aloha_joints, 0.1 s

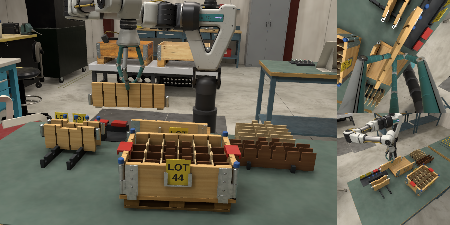R joints 103 71 -97 116 -85 93 46, 405 -288 234, 1 -1 -100, -100 0 -1, 8, tips 0 -15 199, 6 5 197, -5 6 197. Torso joints 445. Base. Camera 1520 -5 507, -94 -11 -31, -13 99 2
[1.801, 1.235, -1.686, 2.028, -1.478, 1.628, 0.795, 0.04, 0.000, -0.015, 0.199, 0.006, 0.005, 0.197, -0.005, 0.006, 0.197, 0.445, 0.000, 0.000, 0.000]

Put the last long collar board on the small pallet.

[1.775, 1.172, -1.682, 2.196, -1.472, 1.588, 1.023, 0.02, 0.000, 0.006, 0.191, 0.004, -0.008, 0.194, -0.003, -0.009, 0.193, 0.445, 0.000, 0.000, 0.000]
